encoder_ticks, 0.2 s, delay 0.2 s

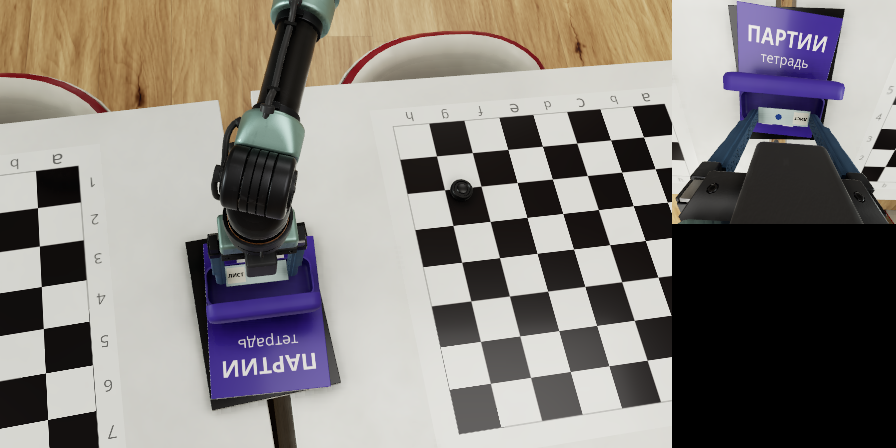R joints 14 77 83 47 -76 -86 -20, 507 -350 64, 0 -1 -100, -66 -76 1, 75. Torso joints 531. Camera 692 -553 870, -17 36 -92, 76 64 11
2211,2922,2993,2580,1183,1072,1822,75,531

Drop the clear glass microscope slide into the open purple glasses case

2228,2916,2995,2544,1190,1083,1838,71,530
